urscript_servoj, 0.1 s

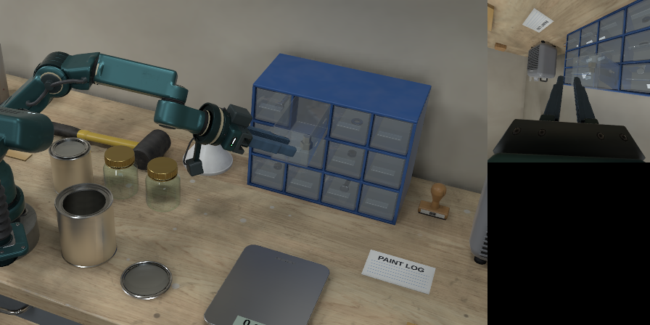R joints 29 37 62 53 30 -61, 498 -198 1112, 90 -4 -44, 5 100 0, 19. Camera 2 -1109 1782, 34 75 -57, 92 -39 4
servoj([0.5053, 0.6439, 1.0838, 0.9195, 0.5262, -1.0612])
rq_move(194)

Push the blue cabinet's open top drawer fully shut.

servoj([0.4198, 0.6790, 1.0338, 0.8111, 0.4720, -0.9239])
